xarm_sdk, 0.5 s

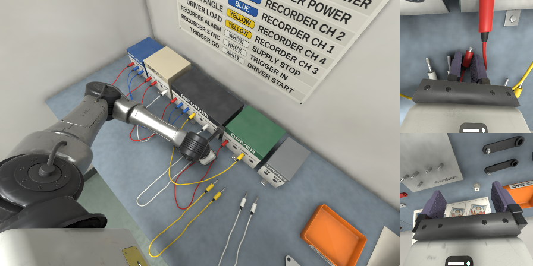R 356 -446 957, 0 0 -100, 0 100 0, 94. L 399 227 838, 37 -5 -93, -14 -99 0, 22. Base. Head 50 62. Camera 202 49 1511, 30 36 -88, 77 -64 0
right.set_servo_cartesian([355.8, -445.7, 957.2, -180.0, 0.0, -179.9])
right.set_gripper_position(850)
left.set_servo_cartesian([398.7, 227.1, 838.4, -179.7, -22.2, -8.0])
left.set_gripper_position(198)
base.move(0.0, 0.0, 0.0)
head.move(49.9, 61.9)

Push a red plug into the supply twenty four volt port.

right.set_servo_cartesian([355.6, -445.8, 957.2, -180.0, 0.0, -179.9])
left.set_servo_cartesian([398.7, 227.1, 837.4, -179.7, -22.1, -8.0])
left.set_gripper_position(0)
